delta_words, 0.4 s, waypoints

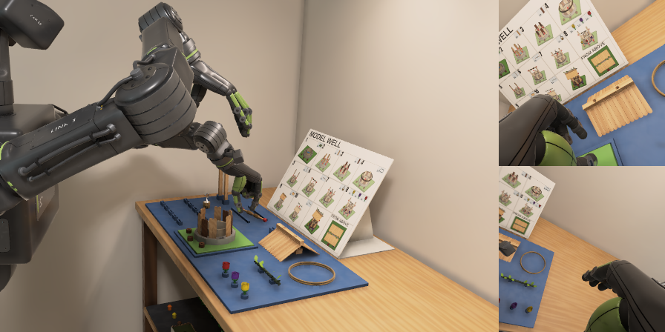R -60 209 1034, 0 100 0, 99 0 15, 96, tips 15 -12 123, 21 106 124, 4 106 125, -13 107 122, -28 104 102. L 12 472 1317, 1 100 1, -84 1 -55, 11, tips 15 -28 124, 15 -65 126, 6 -44 74, -10 -40 66, -21 -39 60. Base. Camera 601, 1 26 96, 100 -4 0

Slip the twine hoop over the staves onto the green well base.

R right 0t500500500 L right 69 down 14 near 91 cw 26 tipleft 1t500500500i500500500m500500500r500500500l500500500 B500500500
